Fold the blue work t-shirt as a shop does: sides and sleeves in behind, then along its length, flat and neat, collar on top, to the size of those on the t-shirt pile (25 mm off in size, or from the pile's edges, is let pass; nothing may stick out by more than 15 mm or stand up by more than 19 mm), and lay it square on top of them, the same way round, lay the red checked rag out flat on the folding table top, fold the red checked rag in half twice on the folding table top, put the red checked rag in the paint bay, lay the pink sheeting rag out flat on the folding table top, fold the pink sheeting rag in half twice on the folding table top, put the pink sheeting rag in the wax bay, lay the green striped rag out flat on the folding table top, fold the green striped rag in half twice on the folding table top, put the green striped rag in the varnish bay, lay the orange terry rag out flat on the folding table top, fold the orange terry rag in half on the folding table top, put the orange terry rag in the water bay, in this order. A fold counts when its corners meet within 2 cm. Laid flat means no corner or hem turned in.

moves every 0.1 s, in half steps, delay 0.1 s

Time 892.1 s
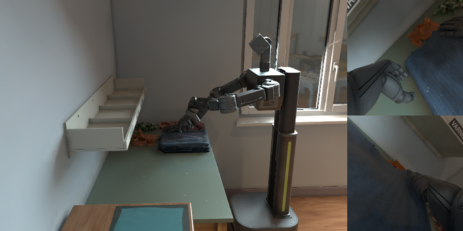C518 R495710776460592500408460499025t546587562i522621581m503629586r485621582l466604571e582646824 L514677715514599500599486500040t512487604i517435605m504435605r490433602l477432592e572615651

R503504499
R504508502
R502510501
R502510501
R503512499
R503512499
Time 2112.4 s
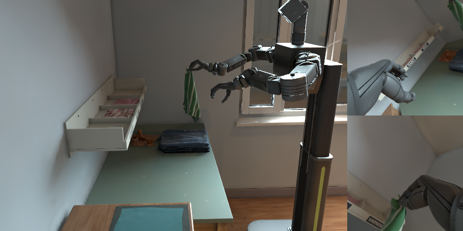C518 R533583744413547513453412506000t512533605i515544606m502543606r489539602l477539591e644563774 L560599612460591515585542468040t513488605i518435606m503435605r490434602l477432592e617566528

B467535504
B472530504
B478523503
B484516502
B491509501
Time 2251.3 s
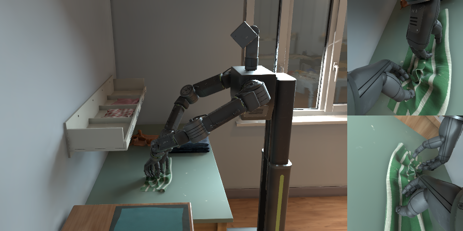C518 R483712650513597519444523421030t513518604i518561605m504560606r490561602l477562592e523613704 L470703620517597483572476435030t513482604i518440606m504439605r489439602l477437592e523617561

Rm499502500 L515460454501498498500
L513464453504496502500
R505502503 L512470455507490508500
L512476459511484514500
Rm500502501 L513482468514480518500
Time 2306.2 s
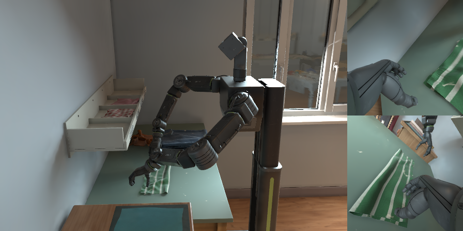C518 R472703675500600500475500403041t513513604i518566605m504566605r490567602l477568592e513600721 L456694583492600502594508468060t512497604i518425605m503425605r489425602l477423591e527627520

L542480480496532489500
L546482482496532489500
L545484484497530492500
L542488486497528492500
L536492490498524495500
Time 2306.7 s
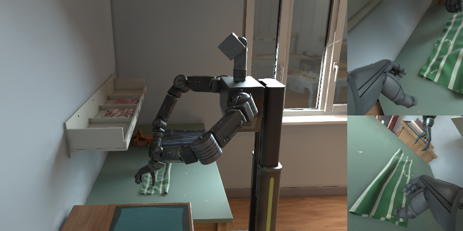C518 R472703675500600500475500403041t513513604i518566605m504566605r490567602l477568592e513600721 L464692580498600500586502450060t512497604i518425605m503425605r489425602l477423591e529618514

L527496495498518495500
L519500498499512497500
hold
hold
hold
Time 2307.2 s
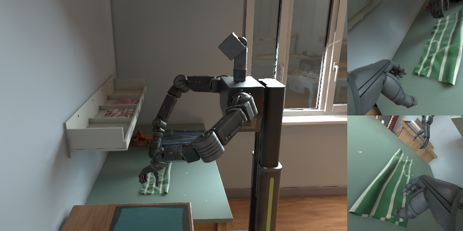C518 R472703675500600500475500403041t513513604i518566605m504566605r490567602l477568592e513600721 L468691579500600500582500442060t512497604i518425605m503425605r489425602l477423591e530616513

hold
R503502499500496500500
R504506497500494500500
R507512494500492500500e496518494
R510518493500490500500e498524495
R511524494500490500500e503532499
R509530495500492500500e506538501
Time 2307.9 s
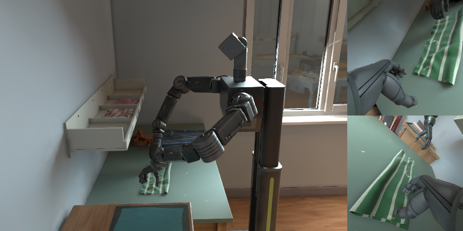C518 R472705674500600500480500402041t513513604i518566605m504566605r490567602l477568592e513604720 L468691579500600500582500442060t512497604i518425605m503425605r489425602l477423591e530616513

R508532497e506542501
R505528498
R504522500
R503514499
R503508499
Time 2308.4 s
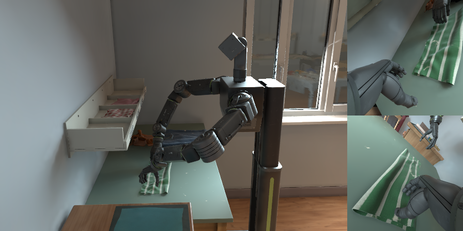C518 R473712673500600500483500401041t513513604i518566605m504566605r490567602l477568592e514610721 L468691579500600500582500442060t512497604i518425605m503425605r489425602l477423591e530616513

hold
hold
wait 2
R502502501
R502504501
R502506501
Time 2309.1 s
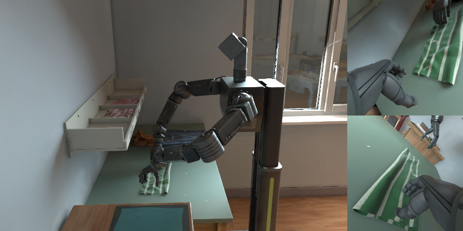C518 R473712673500600500483500401041t513513604i518566605m504566605r490567602l477568592e514611720 L468691579500600500582500442060t512497604i518425605m503425605r489425602l477423591e530616513

R502506501
R503506499
R503506499
hold
R502506501
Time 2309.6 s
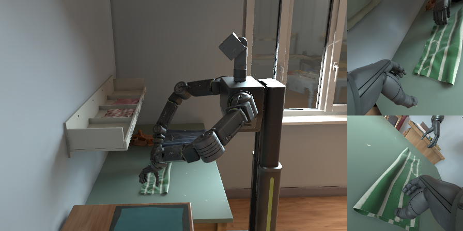C518 R473713673500600500483500401041t512512604i518566605m504566605r490567602l477568592e514611720 L468691579500600500582500442060t512497604i518425605m503425605r489425602l477423591e530616513

hold
Rm500501500
hold
Rm500501501
R501506498t500505500i500495500m500496500r500495500l500495500
R501504494
R501504489m500495500r500495500
R500504487i500496500m500496500r500495500l500496500
R499504484t501505500i500496500m500496500r500495500l500495500
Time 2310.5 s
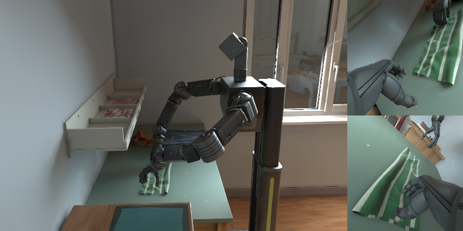C518 R473713672500600501483501401036t512513604i518561605m504561605r490562602l477563592e513611719 L468691579500600500582500442060t512497604i518425605m503425605r489425602l477423591e530616513

R499504484i500496500m500496500r500495500
R500502485i500496500m500496500r500495500l500495500
Rt501506500i500496500m500496500r500495500l500495500
R503504495i500496500m500496500r500495500l500495500
Rt500506500i500497500m500496500r500495500l500495500
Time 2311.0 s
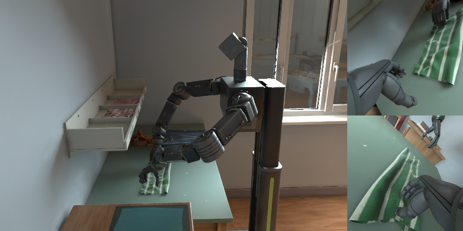C518 R472713669500600501483501401027t512515605i518554605m504554605r490553602l477555592e512611718 L468691579500600500582500442060t512497604i518425605m503425605r489425602l477423591e530616513

Rt500507500i500496501m500496501r500495500l500495500 L502498501
Rm500496501r500495500l500495500
R502504501t501508500i500495500m500495500r500495500l500494500
R502504501t501508500i500493500m500494500r500495500l500494500
Rt500508500i500493500m500494500r500495500l500494500
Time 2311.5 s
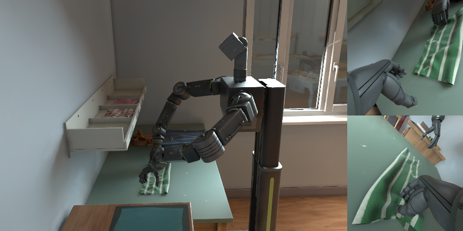C518 R472713669500600501483501401017t512520605i518549606m504549606r490546602l476548592e512611718 L468691579500600500582500442060t512497604i518425605m503425605r489425602l477423591e530616513

Rt500508499i500493499m500495499r500495500l500494500
R504504502t500508500i500492498m500494500r500495500l501495500
Ri500493498m500494500r500495500
Rt500503499r500497500
Rt501512497i499494498m500497498
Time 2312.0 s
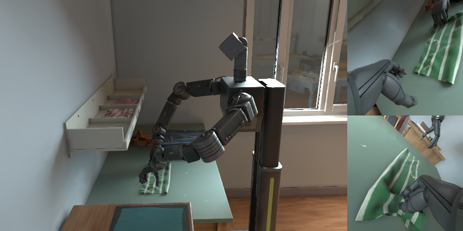C518 R473713669500600501483500401005t512525606i519542606m503541606r489539602l477540592e512611718 L468691579500600500582500442060t512497604i518425605m503425605r489425602l477423591e530616513

Rt502522493i498490496m500494497
Rt503530489i497486494m501493496
Rt504531488i498485493m501492496
hold
hold
